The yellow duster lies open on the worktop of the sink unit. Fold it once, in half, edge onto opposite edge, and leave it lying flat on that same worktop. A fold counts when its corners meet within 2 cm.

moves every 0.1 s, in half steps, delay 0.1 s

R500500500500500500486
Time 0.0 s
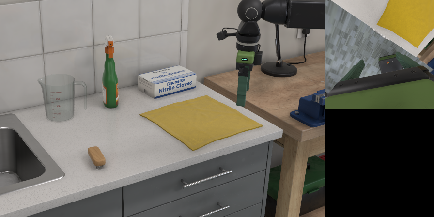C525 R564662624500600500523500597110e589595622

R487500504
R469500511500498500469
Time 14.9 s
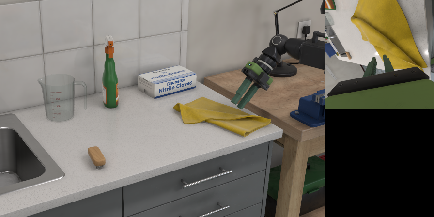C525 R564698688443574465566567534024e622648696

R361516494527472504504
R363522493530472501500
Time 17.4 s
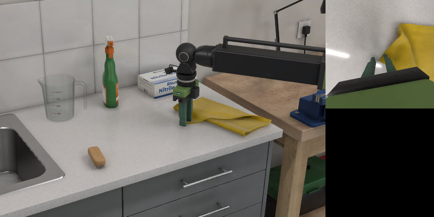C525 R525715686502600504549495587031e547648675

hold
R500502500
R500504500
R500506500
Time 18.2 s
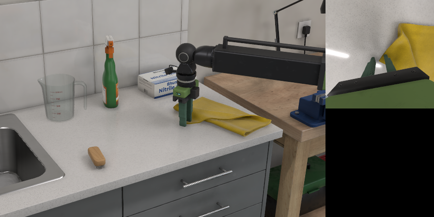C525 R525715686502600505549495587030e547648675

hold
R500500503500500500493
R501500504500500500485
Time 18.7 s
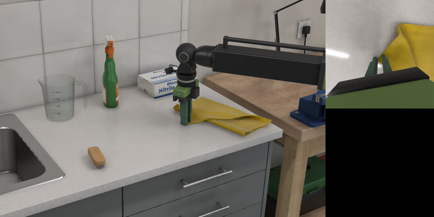C525 R526715686503600505549494587015e547648675

R506500508
R504500507500500500495
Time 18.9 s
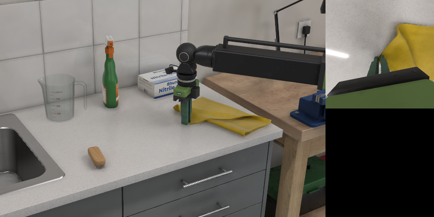C525 R526715687502600505549495587007e548648676

R504500510
R504500510
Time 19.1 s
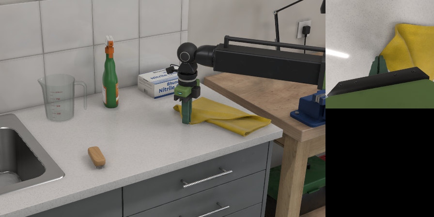C525 R526715687502600505549495587002e548648676

R504500510
R503502508499500501500
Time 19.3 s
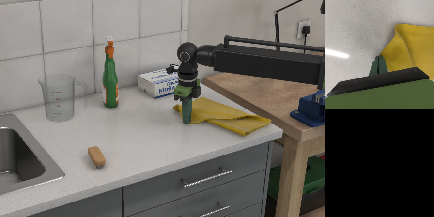C525 R527715688502600505549494587002e549648677

R500502506497498511500
R500500506494494523500
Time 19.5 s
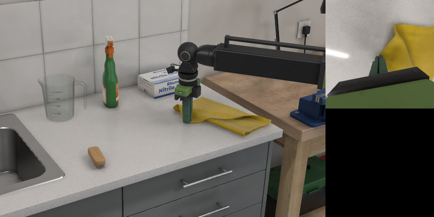C525 R527715688502600504549495587002e549648677

R501496507493490535500
R503490506491486545500
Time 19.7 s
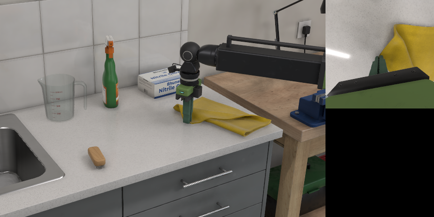C525 R527715689495600503547500588002e555648679

R506478506491482551500
R507466504493478555500
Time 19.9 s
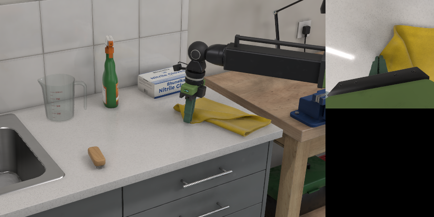C525 R527714689483599500543508590002e564648680

R511454506497476559500
R516444510500474559500
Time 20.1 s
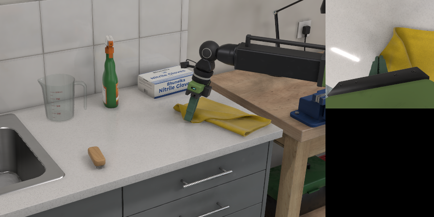C525 R528711689468595496536516592002e575648682

R518434518504476561500
R524426530507476558500
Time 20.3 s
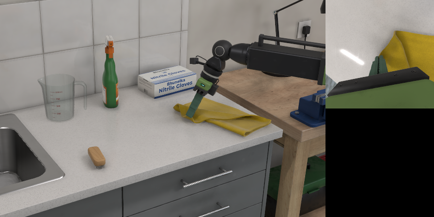C525 R529707690453588494526521594002e586648684

R531420551510478555500
R537420574513480552500
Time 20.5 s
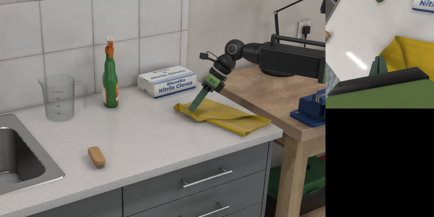C525 R531701693439579492516522596002e596648687

R538430600513482544500
R537446616514484534500
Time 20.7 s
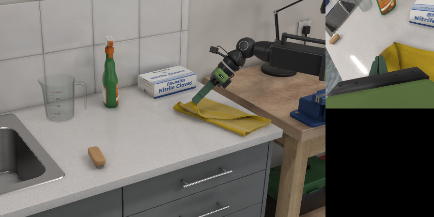C525 R534695699429570491507520598002e604648694

R537466619513486521500
R539484613513488513500
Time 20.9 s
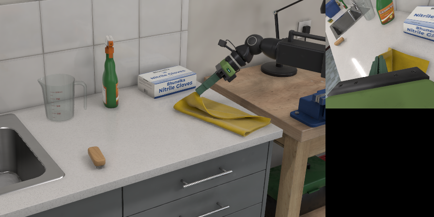C525 R538690708424564490501517599002e609648703

R538496595511492506500
R530502575510494501500
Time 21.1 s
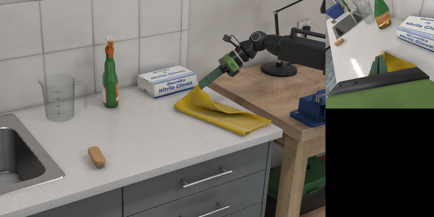C525 R541689718422562489497513599002e613648710

R518504547
hold
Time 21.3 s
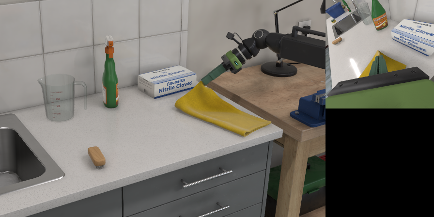C525 R543689724422561490495511599002e614648714

R503502508501498499500
R501500501
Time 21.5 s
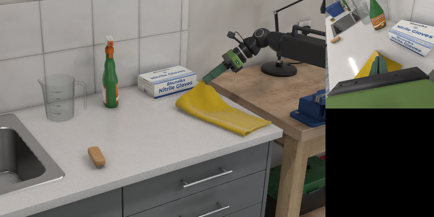C525 R544690725422562490495510599002e614648715

hold
hold
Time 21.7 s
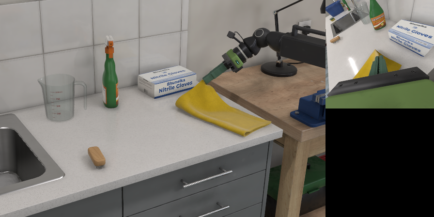C525 R544690726422562489494510599002e614648716

hold
R508510523500500494500
R516522544501500487500
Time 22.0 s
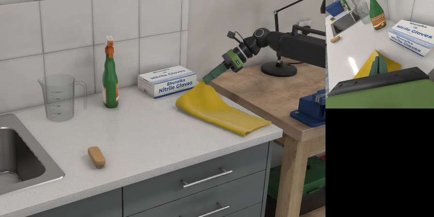C525 R544690726422562489494510599002e614648716

R518546564504500473500
R513564569504500462500
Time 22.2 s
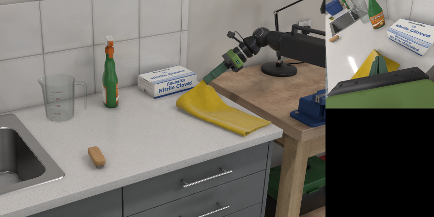C525 R546692730425565490495510599002e613648720

R506574562500496452500
R501574552494494446500
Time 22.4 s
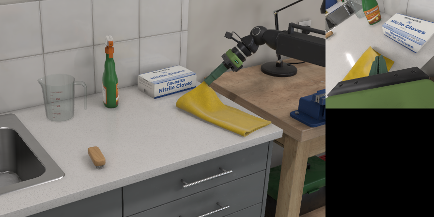C525 R547697735432573490496509599002e608648726

R500564540486492446500
R499552530483492449500
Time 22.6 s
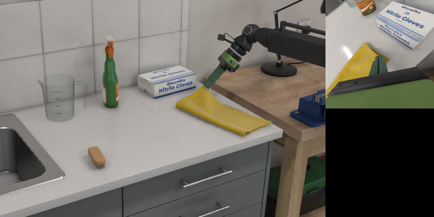C525 R547703740444582487495512599002e600648732

R499538521487494456500
R500528514492494463500
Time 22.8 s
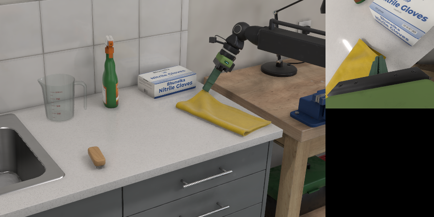C525 R546707742456588482495518598002e592648738

R500516508496496476500
hold
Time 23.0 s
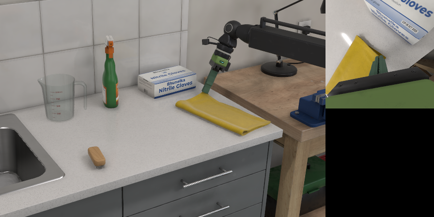C525 R546709743466592479496521598002e586648740

hold
R500502500
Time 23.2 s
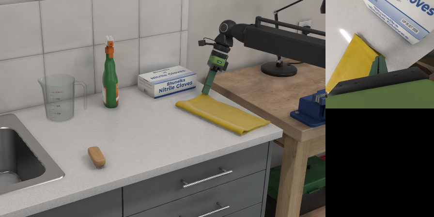C525 R546710743469593479496521598002e585648741

hold
R500500500
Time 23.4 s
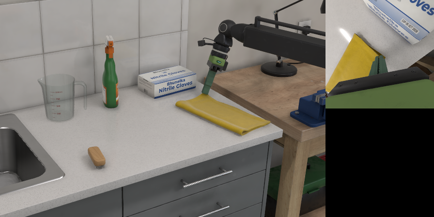C525 R547710743469593479496521598002e585648741

R499500501500500500514
R500498503500500500511
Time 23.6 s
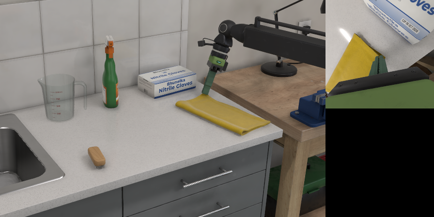C525 R547710743469593479496521598002e585648741

R500498508500500500514
R500500514
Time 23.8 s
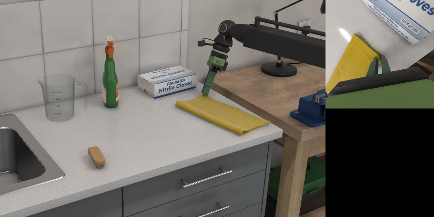C525 R546710744469593479496521598014e585648741

R500500523
R497500531
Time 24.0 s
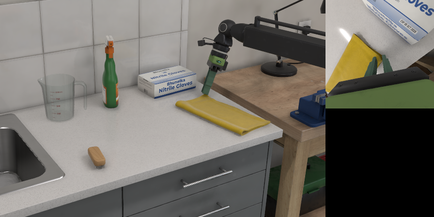C525 R546710745469593479496521598019e585648743

R499496530501502507500
R500488523503502517500
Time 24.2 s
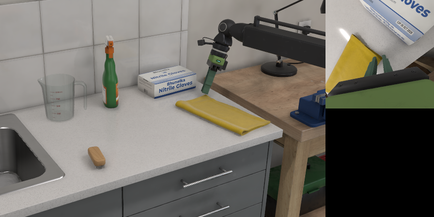C525 R546710748469593479496521598019e585648745

R504476510504504530500
R508460503507506541500
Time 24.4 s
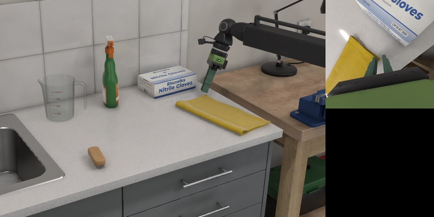C525 R546709749464591480496520598019e589648745

R516444493503506551531
R527426482497504557500
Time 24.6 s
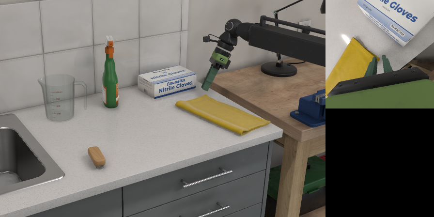C525 R547706749453587482495518598019e598648743

R540414469490502558540
R554410460487502555540
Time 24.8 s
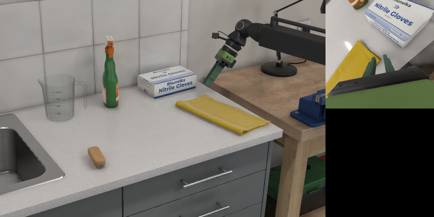C525 R549700748440578481493518598041e609648741

R558416459486502548540
R559428466487500538528
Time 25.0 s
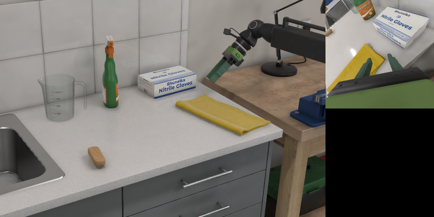C525 R554693744429567479491520598069e620648738

R545448477490500527500
R528470489
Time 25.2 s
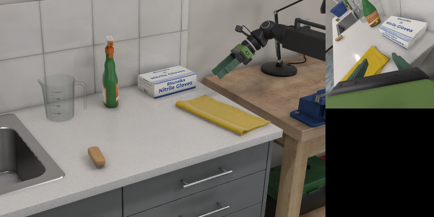C525 R559687742422559478489522597090e627648737

hold
hold
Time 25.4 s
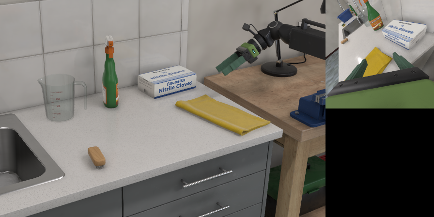C525 R561685741420555477488523597090e630648736

hold
hold
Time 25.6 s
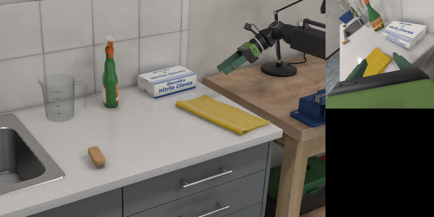C525 R561685741420555476488523596090e630648737

hold
hold
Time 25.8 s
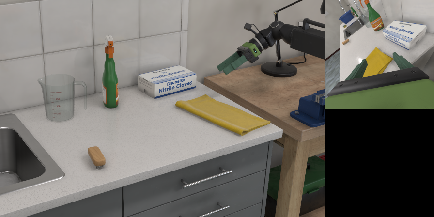C525 R561685741420555476488524596090e630648737

hold
hold
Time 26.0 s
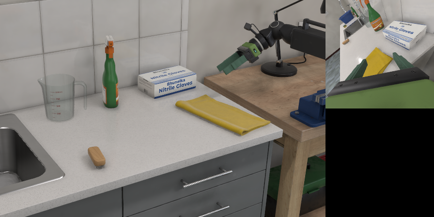C525 R561685741420555476488524596090e630648737

hold
hold
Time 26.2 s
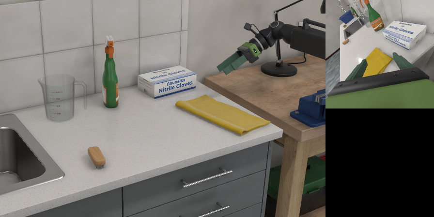C525 R561685741420555476488524596090e630648737

hold
hold
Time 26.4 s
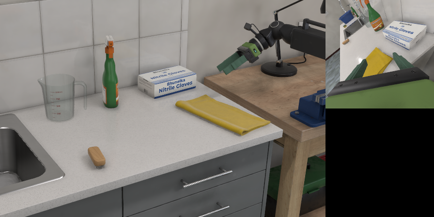C525 R561685741420555476488524596090e630648737

done
